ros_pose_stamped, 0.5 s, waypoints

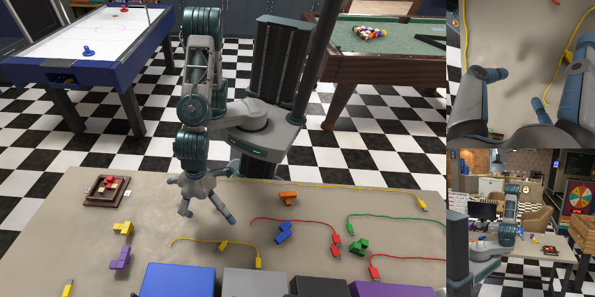R 484 41 76, 1 -1 -100, 100 -3 1, 73, tips 0 -46 158, 124 0 138, 0 46 158, -124 0 138. Base. Camera 748 293 695, -59 -37 -72, -54 84 1
pose: {position: {x: 0.4840, y: 0.0409, z: 0.0758}, orientation: {x: 0.717, y: 0.697, z: -0.001, w: 0.006}}
gripper: {position: 0.0728}
thumb: {thumb_x: 0.0000, thumb_y: -0.0459, thumb_z: 0.1580}
index: {index_x: 0.1240, index_y: 0.0000, index_z: 0.1382}
middle: {middle_x: 0.0000, middle_y: 0.0459, middle_z: 0.1576}
ring: {ring_x: -0.1238, ring_y: 0.0000, ring_z: 0.1384}
base: {forward: 0.0000, left: 0.0000, turn_left: 0.000}

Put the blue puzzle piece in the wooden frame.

pose: {position: {x: 0.4347, y: 0.2365, z: 0.0679}, orientation: {x: 0.807, y: 0.590, z: 0.003, w: 0.000}}
gripper: {position: 0.0731}
thumb: {thumb_x: 0.0000, thumb_y: -0.0460, thumb_z: 0.1580}
index: {index_x: 0.1241, index_y: 0.0000, index_z: 0.1385}
middle: {middle_x: 0.0000, middle_y: 0.0464, middle_z: 0.1577}
ring: {ring_x: -0.1235, ring_y: 0.0000, ring_z: 0.1383}
base: {forward: 0.0001, left: 0.0000, turn_left: 0.000}
